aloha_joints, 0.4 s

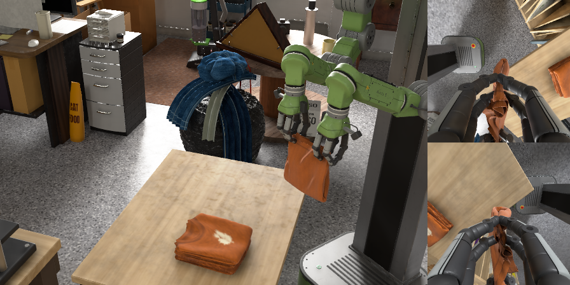R joints -19 -23 74 67 112 161 -51, 435 -63 228, 0 6 -100, -100 0 0, 0, tips 19 -4 147, 18 5 147, -18 10 146, -18 -7 144. L joints -15 -31 84 63 67 -152 -100, 431 91 229, 0 -6 -100, 100 0 0, 0, tips 18 2 147, 18 -7 148, -18 -8 148, -18 10 147. Torso joints 791. Base. Camera 1425 961 1024, -48 -72 -50, -83 56 1
[-0.256, -0.540, 1.466, 1.095, 1.178, -2.660, -1.748, 0.00, 0.018, 0.002, 0.147, 0.018, -0.007, 0.148, -0.018, -0.008, 0.148, -0.018, 0.010, 0.147, -0.327, -0.405, 1.299, 1.173, 1.956, 2.812, -0.892, 0.00, 0.019, -0.004, 0.147, 0.018, 0.005, 0.147, -0.018, 0.010, 0.146, -0.018, -0.007, 0.144, 0.791, 0.000, 0.000, 0.000]

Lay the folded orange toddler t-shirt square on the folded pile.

[-0.256, -0.540, 1.467, 1.094, 1.179, -2.660, -1.748, 0.00, 0.018, -0.025, 0.128, 0.018, 0.033, 0.119, -0.018, 0.033, 0.119, -0.018, -0.030, 0.120, -0.326, -0.405, 1.299, 1.173, 1.955, 2.812, -0.892, 0.00, 0.019, 0.023, 0.129, 0.018, -0.035, 0.119, -0.018, -0.024, 0.124, -0.018, 0.023, 0.124, 0.791, 0.006, 0.015, -0.024]
